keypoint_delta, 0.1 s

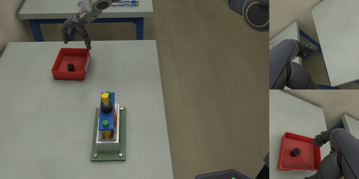R -221 597 838, 0 100 1, -89 0 46, 84, tips 15 -2 125, 24 98 126, 7 96 125, -10 40 66, -22 40 59. L 115 484 79, 0 100 0, 98 0 18, 96, tips 15 12 123, 21 -106 124, 4 -106 125, -13 -107 122, -28 -104 102. Base. Camera 760, -1 71 70, 100 1 0

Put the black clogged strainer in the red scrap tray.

R522466492507499501493500495t500497500i500502500m500503500r500500500l500500500 L500500500500500500500500500 B500500500
